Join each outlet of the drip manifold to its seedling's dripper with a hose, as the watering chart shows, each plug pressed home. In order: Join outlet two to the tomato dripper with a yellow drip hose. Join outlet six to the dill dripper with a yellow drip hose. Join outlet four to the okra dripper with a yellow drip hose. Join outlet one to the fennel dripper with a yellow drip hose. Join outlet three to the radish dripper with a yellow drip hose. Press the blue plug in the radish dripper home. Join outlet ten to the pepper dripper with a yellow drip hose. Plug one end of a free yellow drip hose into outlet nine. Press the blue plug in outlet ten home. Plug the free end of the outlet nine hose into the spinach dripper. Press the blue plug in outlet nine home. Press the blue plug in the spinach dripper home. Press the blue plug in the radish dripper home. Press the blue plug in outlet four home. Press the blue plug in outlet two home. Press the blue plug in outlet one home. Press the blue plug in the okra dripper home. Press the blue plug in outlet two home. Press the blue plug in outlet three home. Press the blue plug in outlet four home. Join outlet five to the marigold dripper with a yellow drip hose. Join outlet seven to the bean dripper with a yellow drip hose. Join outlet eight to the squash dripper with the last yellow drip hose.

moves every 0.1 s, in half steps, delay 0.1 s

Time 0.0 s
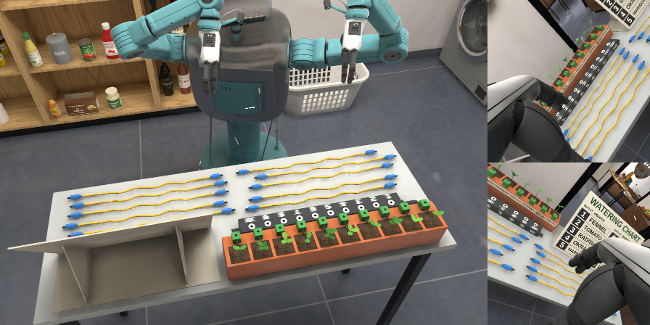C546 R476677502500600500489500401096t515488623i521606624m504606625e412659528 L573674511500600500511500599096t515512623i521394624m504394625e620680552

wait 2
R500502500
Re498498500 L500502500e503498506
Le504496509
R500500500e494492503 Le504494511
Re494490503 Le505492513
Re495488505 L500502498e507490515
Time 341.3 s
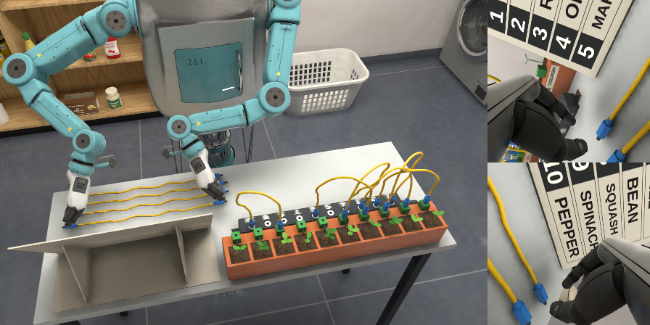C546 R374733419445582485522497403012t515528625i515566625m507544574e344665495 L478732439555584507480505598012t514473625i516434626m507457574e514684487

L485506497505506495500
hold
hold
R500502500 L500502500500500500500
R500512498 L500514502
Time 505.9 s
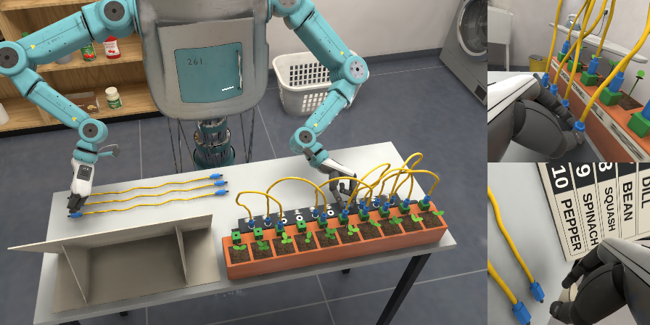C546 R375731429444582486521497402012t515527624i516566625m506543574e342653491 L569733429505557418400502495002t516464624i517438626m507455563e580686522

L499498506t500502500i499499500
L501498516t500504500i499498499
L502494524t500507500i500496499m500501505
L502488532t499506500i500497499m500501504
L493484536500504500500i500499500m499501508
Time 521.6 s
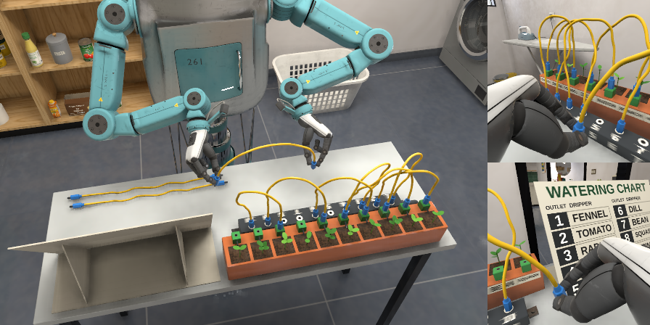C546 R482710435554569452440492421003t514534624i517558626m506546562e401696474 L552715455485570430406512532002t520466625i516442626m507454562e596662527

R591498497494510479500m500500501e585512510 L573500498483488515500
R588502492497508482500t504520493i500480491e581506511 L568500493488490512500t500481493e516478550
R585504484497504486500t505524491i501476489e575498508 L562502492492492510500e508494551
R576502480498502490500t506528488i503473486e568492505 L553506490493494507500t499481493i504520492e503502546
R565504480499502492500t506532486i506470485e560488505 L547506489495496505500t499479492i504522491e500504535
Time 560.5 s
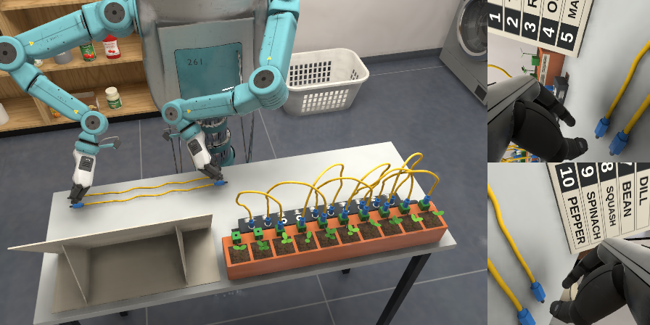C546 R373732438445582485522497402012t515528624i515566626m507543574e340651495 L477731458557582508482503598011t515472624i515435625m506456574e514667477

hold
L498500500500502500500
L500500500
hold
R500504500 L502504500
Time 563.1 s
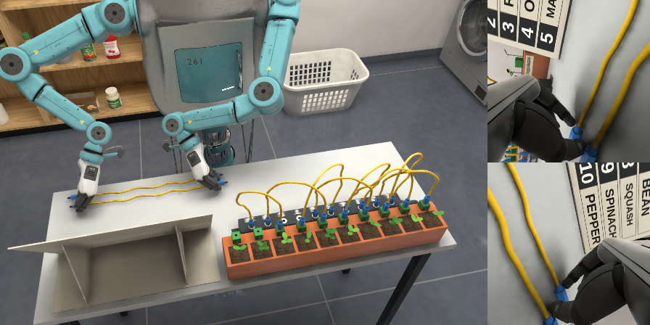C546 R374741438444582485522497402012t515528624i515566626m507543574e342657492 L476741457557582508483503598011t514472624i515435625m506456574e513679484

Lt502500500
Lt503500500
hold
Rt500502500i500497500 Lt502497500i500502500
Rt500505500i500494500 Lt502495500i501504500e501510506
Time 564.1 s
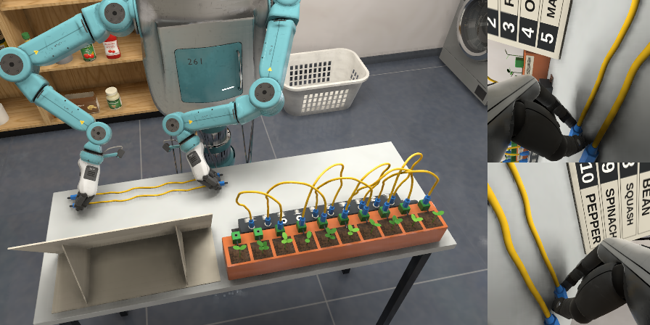C546 R374741438444582485522497402004t514532625i516559626m507544574e342657492 L476741457557582507483503598004t514467625i515440626m506456574e514680484

Rt505533484i507468482 Lt503486495i503515494m500500499
Rt506537481i507465479m500500497 Lt505472488i506528486m500500497
Rt506537481i507464479m500500497 Lt506462481i508537478
Rt505531485i506470484m500500497 Lt506464481m500500497
Rt505530486i506470485m500500497 Lt506464481m500500497
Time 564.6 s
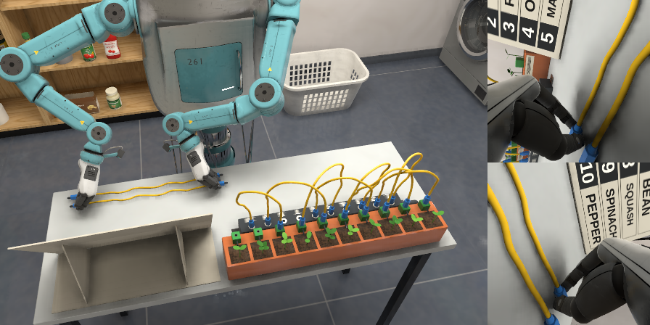C546 R374741438444582485522497402001t514535624i516557625m507544570e342657492 L476741457557582507483503598001t514465624i516442625m506456571e514680484

Rt506534484i507467482m500500497 Lm500500497
Rt507537481i508464479m500500497 Lm500500497
Rm500500497 L500500500
R500490500m500500497 L498492500m500500497
R502476502m500500497 L494478503e495478487
R507462503t506534483i507466481m500501498 L494464501t505470486i506531484m500500497e492454471
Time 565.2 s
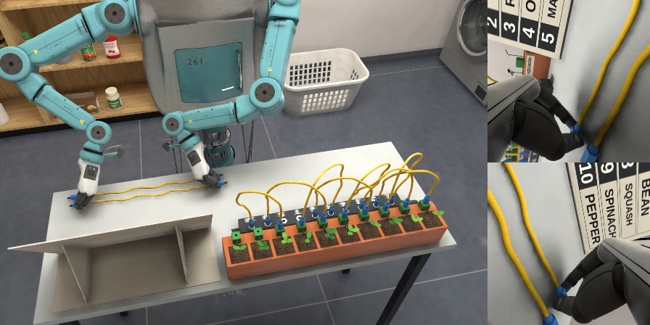C546 R374739438444582486522498402001t514535624i516558625m507544564e342655492 L476739457557582508483503598001t514464624i516442625m507456566e514678483

R513456504500502498500t505528488i505472486m500501498 L498456500t504477491i505525489m500500497e494442467
R525454503497506493500t504520492i504479491m500501498 L510458500497496505500t504480493i504522491e511446470
R539454503493510485500t504517494i503482493 L520462500490492512500t504476490i505526488m500499498e528454474
R552460505492512477500 L531470502487488519500t503479492i504522491m500499498e545466479
R558468505489516474500 L537474503486488521500t504475490i505525489m500499499e556474483
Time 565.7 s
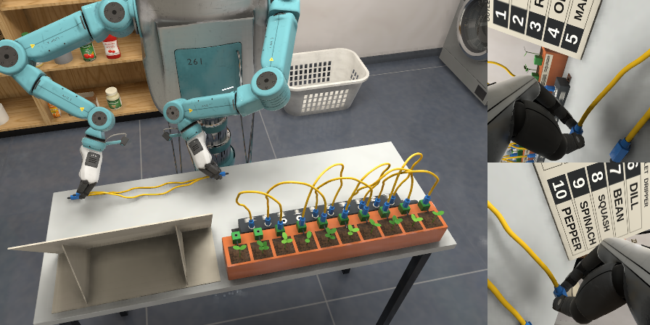C546 R384727439454588485513490401003t515534624i517558626m507545562e341652493 L480729458547588504476508597002t514465624i517442626m507455562e519666476

R562474505489518472500 L543478502484486523500t504472488i505529486e561482489
R564474504489518472500 L545480500482486524500t506468485i505532482e564486494
R564476504489518472500 L545484502480486524500t506465482i507535480e565492500
R562480505486518470500 L543488504482486524500t507466483i507534481
R562482507488518470500 L543488504482486524500t506473488i505527486m500500499
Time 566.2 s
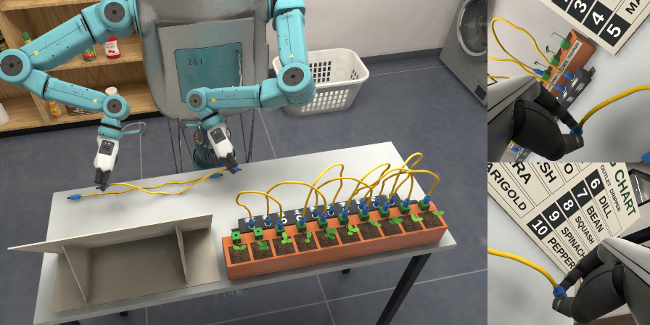C546 R400721440474595481494478403003t515534624i518558626m507545562e345659487 L490724458528596494463516591001t513465624i516442625m507455562e536662474

R562482507489518472500 L543488504482486524500t505480492i503520491
R564484506489518472500 L545490504482486524500t505483494i503517493
R566486504486518470500t505520493i502480492m500500501 L545490504482486524500t504483494
R565486502486518470500e546546473 L545490502482486524500m500500501e561496521
R565488502489518472500t504524491i502476489e552546472 L547490501482486524500e562494525
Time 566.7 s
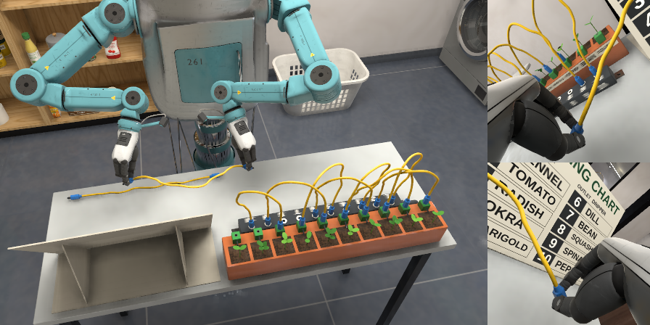C546 R419717441497596472471472409003t516534624i520558626m507545562e355671481 L501721458507598480447521582003t515466624i517442626m507455561e554663479

R567490502489518472500t504523491i501477489e555550477 L547492501480486524500e563498531
R567492502488518470500i501476489e558552483 L547492501480484524500e562500535
R565492502488518470500t505527489i504473487e561550487 L547492501482486524500e560498538
R564492502489518472500t504531486i506470485e561548491 L549494501482486524500e561496541
R563494500487518472500t504534483i507467482e562546496 L547494501482486524500
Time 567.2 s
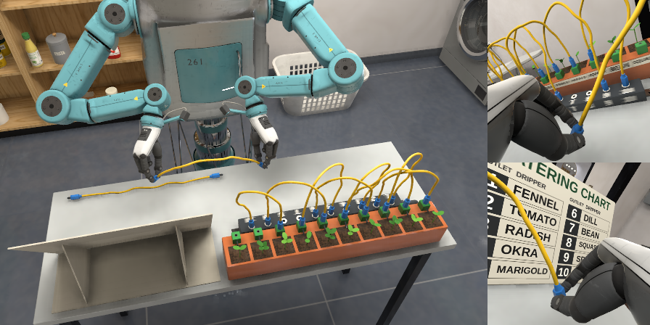C546 R439714440518589459446474420002t517534624i516558626m507545563e370684476 L515719457487591462431519569003t515466624i518442626m507455562e571662488

R565496500486518470500t505537481i508464479e564554514 L545494502482486524500e558508558
R563496500488518470500t504537481e565564533 L547496501480486524500e560516570
R564494502488518470500e568560536 L551496501480486524500e557514577
R564492502486518470500e572552535 L553494498480486524500e554510579
R567492500486518470500e575548541 L552494496480486524500e548506583
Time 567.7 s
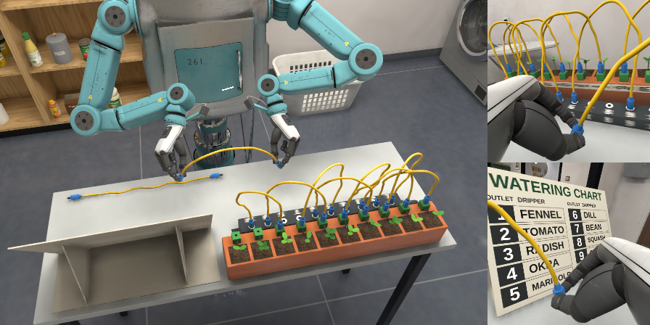C546 R455712440532578446429482432002t517535624i516558625m507545563e388699483 L526717456475580446420514558003t515466624i518442625m507455562e586664507

R573496497486518470500t503533484i507467482e581542542 L554496496482486524500e543504586
R580498491487518472500t502527488i505473486m500500499 L558496493482486524500e537502587
R587498486489516474500t501522491i504478490 L561498491482488522500e532498584
R590498481489514476500t501517494i503482493 L563500486483490519500t503481493i502520492e525488569
R587500476492510481500t501519493i503480492 L559502481488492514500t503482494i501518493e518484552
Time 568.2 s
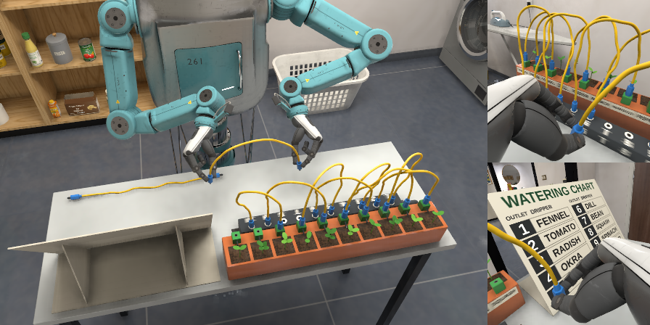C546 R480710435540561431415496447002t516534624i517558626m507545562e412705488 L543716453466563430411504546002t515466624i518442626m507455562e596664528

R582500470493506487500t502523491i503476489m500500501 L555502477492494512500e513486538
R571502468496504491500t503527488i504472486 L547504477495496507500
R559504469499502494500t505530486i501469483e552476474 L540504476495496505500
R547506471499502496500t508533484i505466481e538468462 L530502476
R538506475t508536481i508464478e530470466 L525504479498498502500e500502508
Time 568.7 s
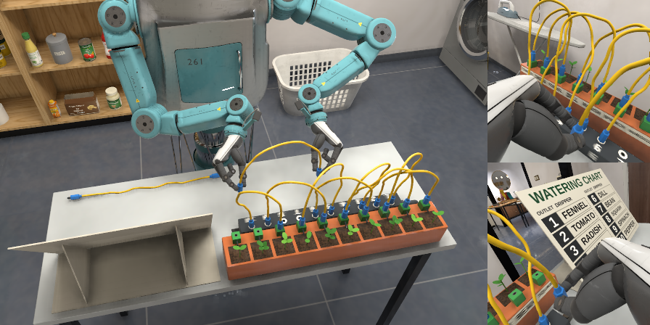C546 R496711427541556428413500451001t514535624i516558626m507545563e429700483 L553716446465558426410500543003t515466624i516442625m507455562e598661533

R529506480500500498500e524478477 L519504482e500506508
R522502486t508536481e517482485 L514504489
R511502494t508533483i507466481e509490492
R504500497t507527488i506473486m500500499
Rt506520492i504480491 L500500500
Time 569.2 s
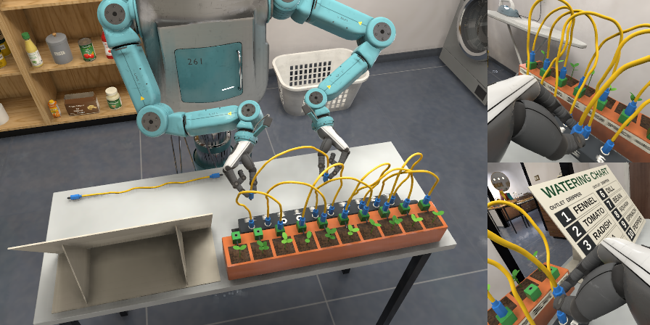C546 R500712424541555428413500450002t515535624i516557625m507545562e433696480 L556717444465558426410500543003t515466624i516442625m507455562e598661534

Rt505517494i503483493
hold
Rt503517494i502481492
hold
hold
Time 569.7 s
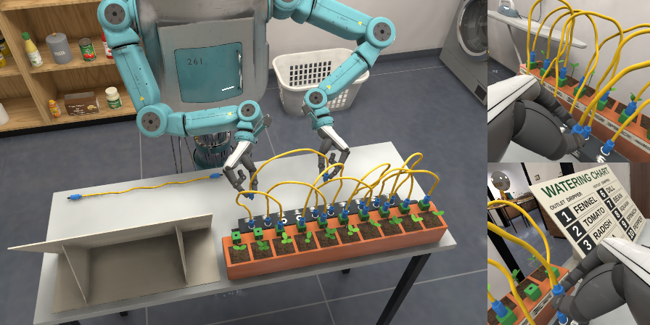C546 R500712424541556428413500450002t517534624i518558626m507545562e433696480 L556717444465558426410500543003t515466624i516442625m507455562e598662534

hold
hold
R503500495500502502500
R508500486501504504500e516486487
R512500479503506506500e523476481 Lt501482494
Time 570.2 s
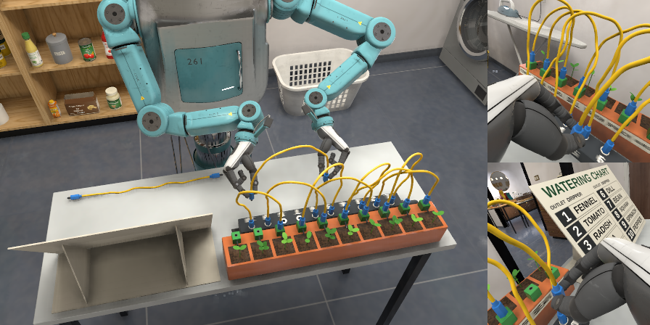C546 R501712422539557427412499452002t517534624i519558626m507545562e434695479 L556717444465558426410500543003t515466624i516442625m507455562e598662534

R514498477503506506500e528474485
R513498473501508506500e530470484
R511500470501508504500e529466480
R510500466500508502500t502519493i500480491m500500501e528464478
R509500462500510502500e529464482
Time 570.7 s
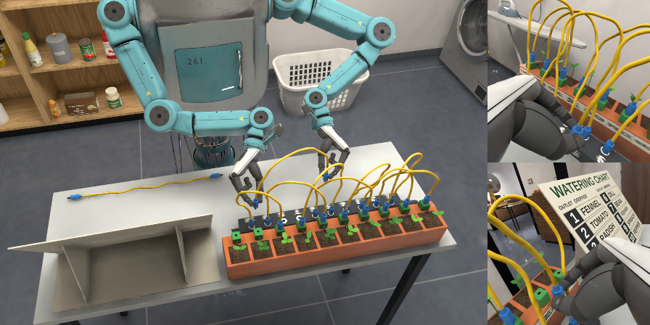C546 R504712414531559425409496459002t517534624i516558625m507545562e442686474 L556717444465558426410500543003t514466624i516442625m507455562e598661534

R507502460500508500500i503481492e528466485
R505502462502506500500t501523491i505476490e522466486
R502500467502506500500t502527489i506473487e518470486
R503500471t502530486i506469484e516474487
R501500473500502500500t503530487i506470485e511480492
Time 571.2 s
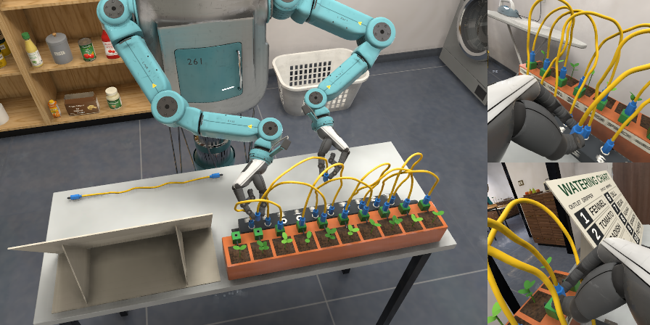C546 R505712405527559424407496464002t516534624i516557625m507545562e448678470 L556717444465558426410500543003t514466624i516442625m507455562e598662534

R500500478t502523492i505477490m499500499
R499500484t501518494i503482493
R498500488i503481493
R499500492t501519493
hold
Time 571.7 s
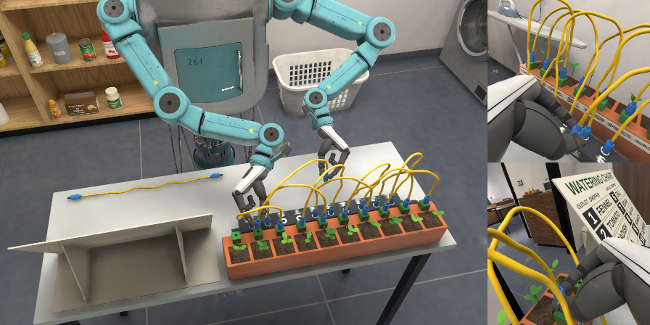C546 R505712401527559424407496464002t515534624i516558626m506545561e449676470 L556717444465558426410500543003t514466624i516442625m507455562e598662534

hold
hold
R500502500
R500502500499500496500
R500504500496500491500
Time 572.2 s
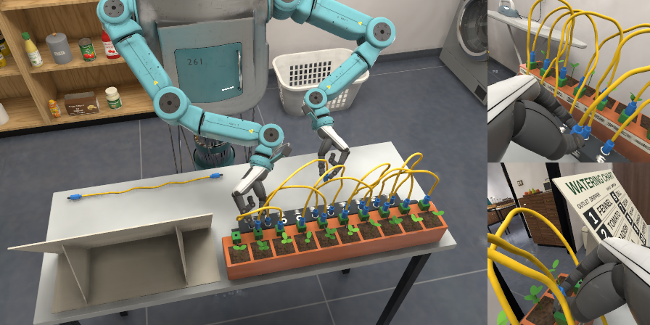C546 R505713401528558423407498464002t513535624i516558626m506545561e449676470 L556717444465558426410500543003t514466624i516442625m507455562e598662534

R500506500496500491500
R502504500497500494500
R502504500
hold
R500506500
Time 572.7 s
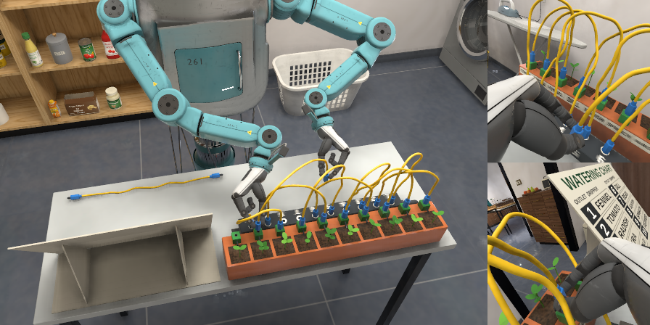C546 R505714401530556422407500465002t513535624i516558626m506545561e448677470 L556717444465558426410500543003t514466624i516442625m507455562e598662534

R500508500
R500508502
R500508502
R498508500
Rt504523492i505476490m500500501
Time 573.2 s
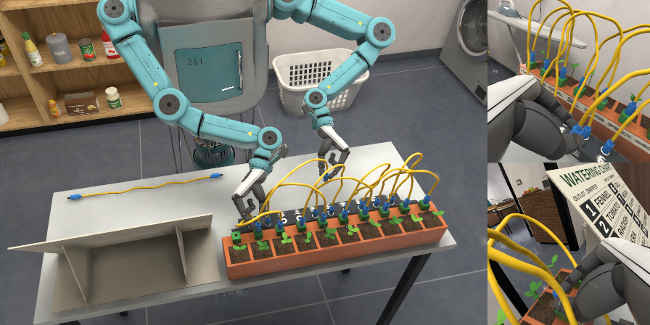C546 R505715401530555422407500464002t514535624i516558626m506545561e449678471 L556717444465558426410500543003t514466624i516442625m507455562e598662534

Rt504526489i505473487
Rt504530487i506469484
Rt505534484i507466481
R500504500t506538480i508462477
R500508500
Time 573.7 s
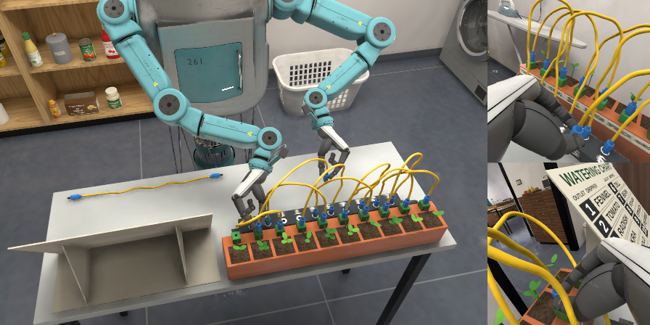C546 R505715401530555422407500464001t514535624i516557626m506545562e449678471 L556717444465558426410500543003t514466624i516442625m507455562e598662534

R498512500t506538480
R498512500
R498512500
R500512498
R500514498
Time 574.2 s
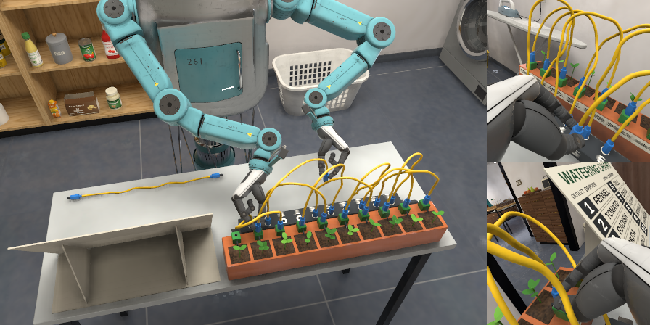C546 R505716401530555422407500464000t514536624i516557626m506545562e449678471 L556717444465558426410500543003t514466624i516442625m507455562e598662534

hold
R498514498
R498514498
hold
R500512498
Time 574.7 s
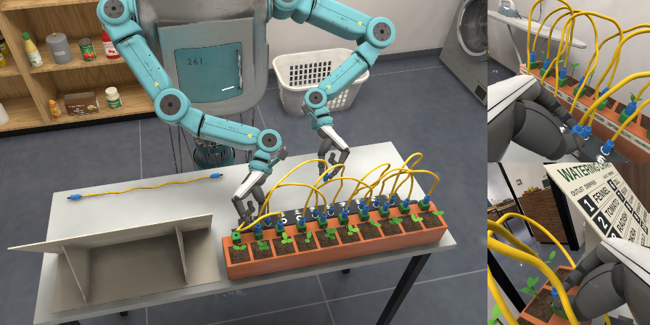C546 R505717401530555422407500464000t515536624i516557626m506545562e449678471 L556717444465558426410500543003t514466624i516442625m507455562e598662534

hold
R498512500
hold
hold
R500510498
R500504498
